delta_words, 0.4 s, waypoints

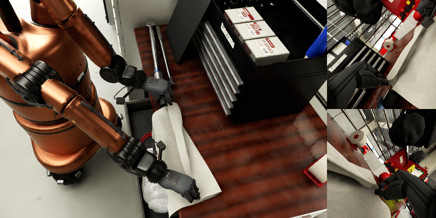R 95 682 211, 53 80 -30, 69 -61 -39, 0, tips 12 36 104, 15 44 106, 5 38 53, -8 36 47. L 26 650 514, 49 87 -8, -85 50 19, 0, tips 11 -36 105, 15 -43 105, 5 -38 53, -8 -36 47. Camera 1417, 1 80 60, 100 -1 0

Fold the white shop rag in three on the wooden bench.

R up 3 away 3t502515495i502483493m500500500r500499501 L right 9 up 7 away 1 tipleft 1 open 1t503483494i502516494m500500500r500500500
